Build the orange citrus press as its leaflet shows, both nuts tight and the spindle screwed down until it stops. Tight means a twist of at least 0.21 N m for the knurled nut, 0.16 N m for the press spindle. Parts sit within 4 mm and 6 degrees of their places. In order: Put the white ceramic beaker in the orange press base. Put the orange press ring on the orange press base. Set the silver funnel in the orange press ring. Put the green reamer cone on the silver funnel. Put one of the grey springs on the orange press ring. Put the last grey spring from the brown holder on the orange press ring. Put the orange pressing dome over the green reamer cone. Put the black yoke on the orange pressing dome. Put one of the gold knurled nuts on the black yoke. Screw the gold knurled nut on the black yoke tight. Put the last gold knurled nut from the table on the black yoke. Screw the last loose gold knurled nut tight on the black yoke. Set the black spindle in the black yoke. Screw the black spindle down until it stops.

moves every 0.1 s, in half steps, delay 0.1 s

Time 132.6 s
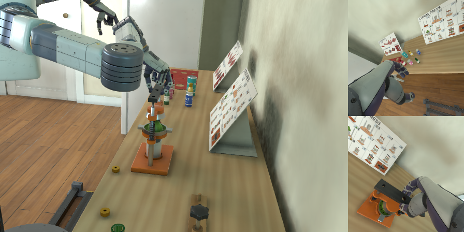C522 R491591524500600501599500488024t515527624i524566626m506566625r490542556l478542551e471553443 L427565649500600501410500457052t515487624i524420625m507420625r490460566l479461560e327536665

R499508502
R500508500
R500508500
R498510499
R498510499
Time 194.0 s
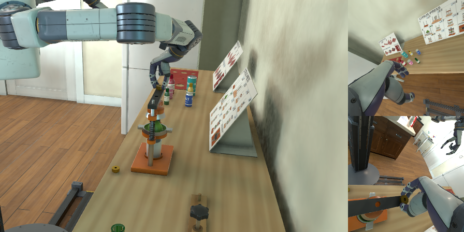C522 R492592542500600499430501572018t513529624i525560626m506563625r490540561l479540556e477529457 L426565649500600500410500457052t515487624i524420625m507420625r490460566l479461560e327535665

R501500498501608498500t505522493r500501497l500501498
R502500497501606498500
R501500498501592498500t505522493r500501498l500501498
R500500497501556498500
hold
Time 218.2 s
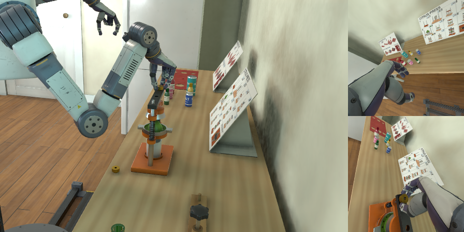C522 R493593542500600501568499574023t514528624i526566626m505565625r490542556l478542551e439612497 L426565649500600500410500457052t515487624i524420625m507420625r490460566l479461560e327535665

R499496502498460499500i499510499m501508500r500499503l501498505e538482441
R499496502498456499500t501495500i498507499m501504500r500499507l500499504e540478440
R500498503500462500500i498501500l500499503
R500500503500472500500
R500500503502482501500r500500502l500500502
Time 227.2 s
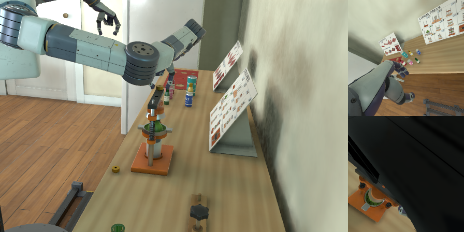C522 R493593542500600499400500501037t515521624i524573625m506572626r490540566l479539559e479558478 L427565649500600501410500457052t515487624i524420625m507420625r490460566l479461560e327535665

R500500500500506500500t500503500i500495500m500495500
R498500499500510500500t500503500i500495500m500495500
R500500500500514500500t500503500i500495500m500495500
R500500500500528500500t500503500i500495500m500494500
R502500501500542500500t500504501i500501500m500499500
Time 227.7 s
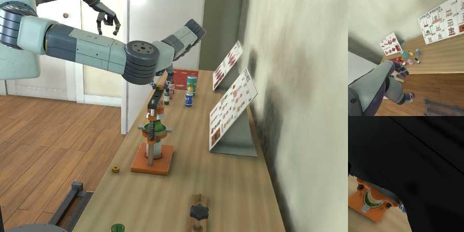C522 R492593542500600499400500507023t515526624i524565626m506564626r490540566l479539559e479557476 L426565649500600501410500457052t515487624i524420625m507420625r490460566l479461560e327535665

R500500500500554500500t500501500i500498499m500499499
R501502498502558501500t501512497i499493498m500494497r500501499l500500499
R500502497503558500500t503523492i498487496m500488495r500500497l501500497
R500500497501558498500t505530488i497484495m500485493
R498500499500560500500r500500497
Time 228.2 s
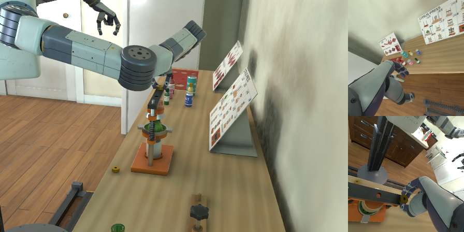C522 R493593542500600500411500546019t513529624i524563625m506562625r490540565l479539558e478559466 L427565649500600500410500457052t515487624i524420625m507420625r490460566l479461560e327535665

R498500499500560500500t508530488i497484495m499484493r500500497l501501497
R498500499500560500500
R498500499500560500500t510530488r500500497
R500500500500560500500t511530488m498483493r500501497l500500498
R500500500501556498500
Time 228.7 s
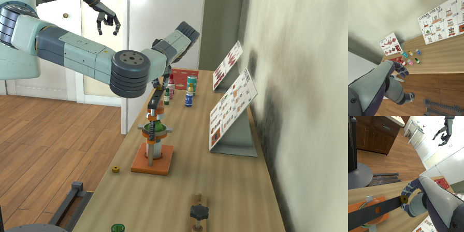C522 R492593542500600499442500581018t509529624i524561625m507562625r490540561l479540554e474560454 L427565649500600500410500457052t515487624i524420625m507420625r490460566l479461560e327535665

R500500500501544498500t514531488r500501497l500500498
R498500499501532498500
R500500500500524500500t517530488i497484494m501487494r500501498l500501499
R500498500500522500500
R500498500500520500500
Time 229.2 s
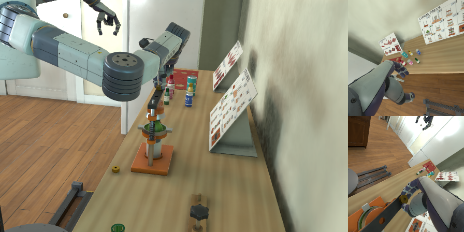C522 R493593542500600500471500596016t508530623i525561626m504560625r490541557l479540552e471559446 L427565649500600500410500457052t515487624i524420625m507420625r490460566l479461560e327535665

R499498502500520500500t517531487r500502499l500501499
R499500502500520500500
R502500501500522500500
R500500503500522500500
R499500502500494500500t510530487m501485492r499500500
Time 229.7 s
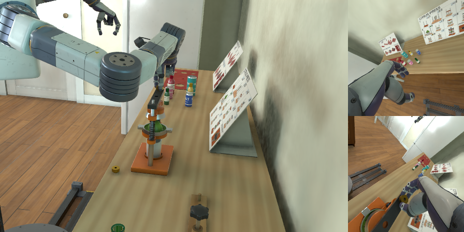C522 R492593542499600500487500599017t515530624i526561625m505561626r490543556l478542551e470559444 L427565649500600501410500457052t515487624i524420625m507420625r490460566l479461560e327535665

hold
hold
R499500502
hold
Rt505519494i497490496m499491496
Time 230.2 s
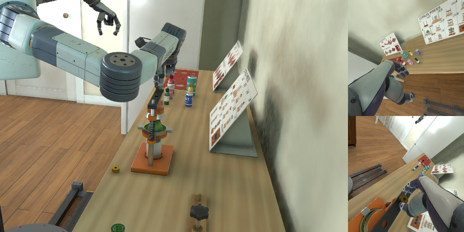C522 R493593542499600500484500599017t517529624i526561625m507561625r490543556l478542551e470559444 L427565649500600501410500457052t515487624i524420625m507420625r490460566l479461560e327535665

Rt501503499i499498499m500498499
R499498502t500498500i500502500m500502500
R499496502t501496500i500504500m501504500
R498490499t501493500i500509500m500508500r500499501l500499501
R495474491t500485500i499518500m500518500r500499502
R489466479500502500500t499488500i498514500m500514500r500498506l500499504
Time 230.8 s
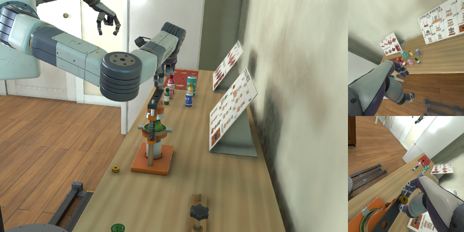C522 R492592542499600500484500599026t517524624i526565625m507566625r490543556l478542551e471558444 L427565649500600501410500457052t515487624i524420625m507420625r490460566l479461560e327535665

R476466459t499494500i498508500m500508500r500499504l501499503
R463480440500504500500t499500500r501497504l501499506
R451496429i499499500m500499500r501498503
R444516423500504500500r500499503l501499504
R442542419500504500500l500500502
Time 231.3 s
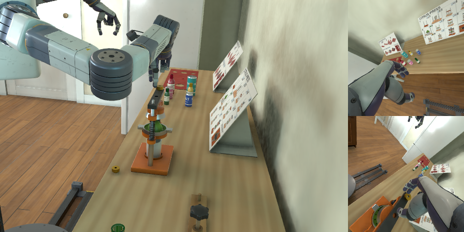C522 R486586532500600500486500599050t515514624i524579625m506579625r490539562l478540557e465555434 L427565649500600500410500457052t515487624i524420625m507420625r490460566l479461560e327535665

R441564413499506502500r500500502
R439582412r500501502l500500501
R439586412499504502500
R440588415502504501500
R441584416500506500500
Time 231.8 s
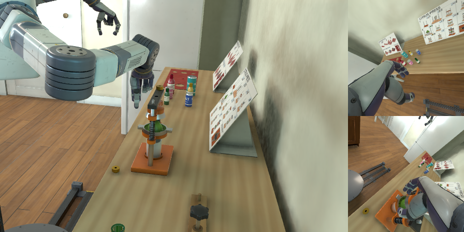C522 R473601512500600500489500599049t515515624i524578625m506578625r490540566l479539560e447549414 L427565649500600500410500457052t515487624i524420625m507420625r490460566l479461560e327535665

R442580422500506500500
R445576431502506501500
R449576445507506501500
R459564468514510501500
R476534512527514501500
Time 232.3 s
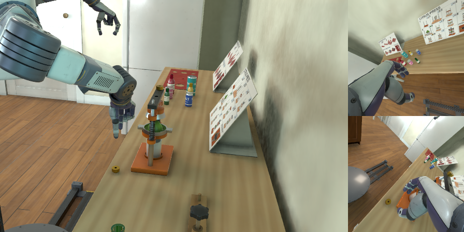C522 R459620495499600502494498600049t515515624i524578625m506578625r490540566l479539560e432536404 L426565649500600500410500457052t515487624i524420625m507420625r490460566l479461560e327535665

R495506549534518502500
R510492571538522500500
R518492568533526500500
R519496548523524500500
R515502527513520500500
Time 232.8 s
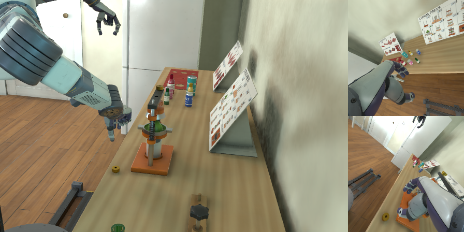C522 R458623505501596527509473596049t515515624i524578625m506578625r490540566l479539560e433539405 L426565649500600501410500457052t515487624i524420625m507420625r490460566l479461560e327535665

R510504516507516501500
R509504515506514499500
R509502517508514499500
R512502517508516499500
R514514511502522501500
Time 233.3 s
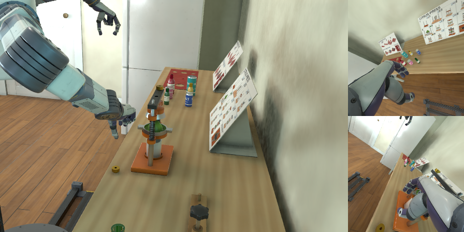C522 R461624510505594534523466591049t515515624i524578625m506578625r490540566l479539560e436542406 L426565649500600501410500457052t515487624i524420625m507420625r490460566l479461560e327535665

R518534504493532505500e515524510 Le500500500
R515550497484540508500
R505568487473542512500
R492568471466536514500
R477568464465526516500
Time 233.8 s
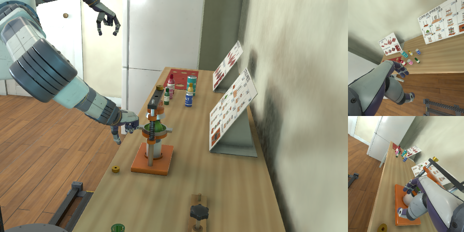C522 R464632510509596526546472584049t515515624i524578625m506578625r490540566l479539560e439548408 L426565649500600501410500457052t515487624i524420625m507420625r490460566l479461560e327536665

R468560463468518515500
R470546467473512515500
R480532477480506510500
R490516487
R497506498496500502500
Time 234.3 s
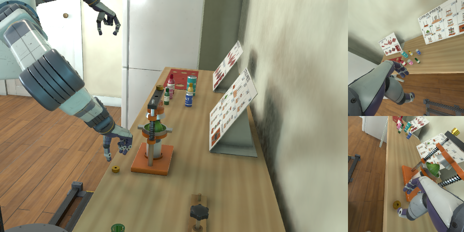C522 R459645502500600502560498580049t515515624i524578625m506578625r490540566l479539560e442553411 L426565649500600501410500457052t515487624i524420625m507420625r490460566l479461560e327535665

hold
hold
R500500500
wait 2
R501514498
R502528497
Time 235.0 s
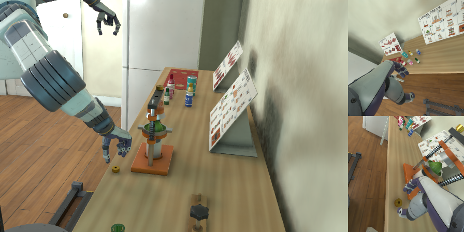C522 R458646501499600501560500580049t515515624i524578625m506578625r490540566l479539560e442553411 L427565649500600501410500457052t515487624i524420625m507420625r490460566l479461560e327535665

R504540495e511518511
R504542495498500499500
R502540497
R498534499
R498520499
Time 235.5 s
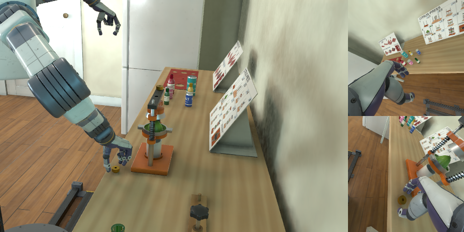C522 R459655501500600500560500580049t515515624i524578625m506578625r490540566l479539560e444557413 L427565649500600501410500457052t515487624i524420625m507420625r490460566l479461560e327536665

hold
hold
Rt500505500i500495500m500495500
hold
Rt500505500i500495500m500495500
Rt500504500i500495500m500495500
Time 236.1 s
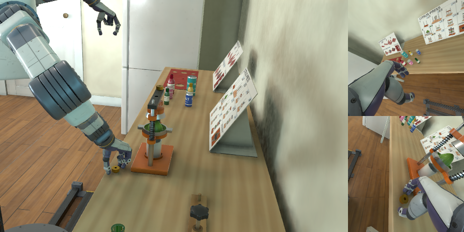C522 R459656500500600500560500580042t515518624i524575625m506575625r490540566l479539560e444559414 L427565649500600501410500457052t515487624i524420625m507420625r490460566l479461560e327536665

Rt500504500i500495500m500495500
Rt500504500i500495500m500495500
Rt500504500i500495500m500495500
Rt500504500i500495500m500495500
Rt499504500i500495500m500495500
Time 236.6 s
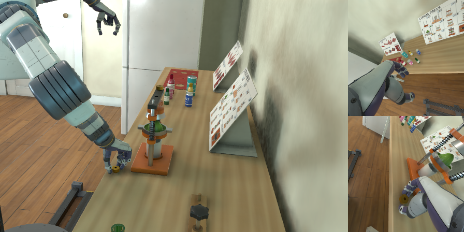C522 R459656500500600500560500580029t516523624i524567626m506568625r490540566l479539560e444559414 L426565649500600501410500457052t515487624i524420625m507420625r490460566l479461560e327536665

Rt499504500i500494500m500494500
Rt500505500i500494500m500494500
Rt500505499i500498499m500498499
Rt501514496i499495498m500495497r500501498l500500498
Rt502522493i498491496m499491495r500500497l501500497
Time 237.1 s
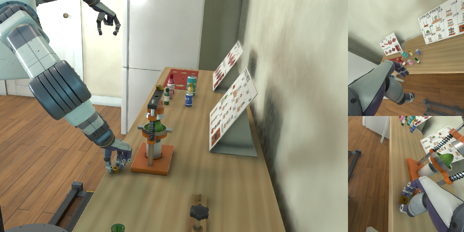C522 R459656500500600500560500580022t515526625i524562626m506563626r490540566l479539560e444559414 L426565649500600501410500457052t515487624i524420625m507420625r490460566l479461560e327536665

Rt502523492i498490496m499489495
Rt502523493i498488496m499487495r500500497l501501497
Rt502522493r500500497
Rl500500498
Rr500500497l500500498
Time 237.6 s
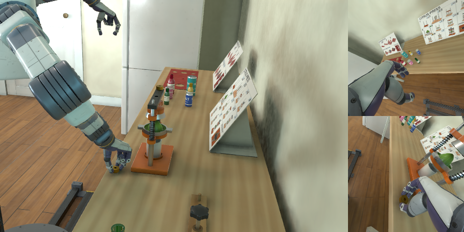C522 R459656500500600500560500580019t515529624i524562625m505562625r490540561l479540556e444559414 L426565649500600501410500457052t515487624i524420625m507420625r490460566l479461560e327536665

hold
R500490500m500489495r500501497l500501498
R497470500
R498442499
R498414499r499501498l500501498
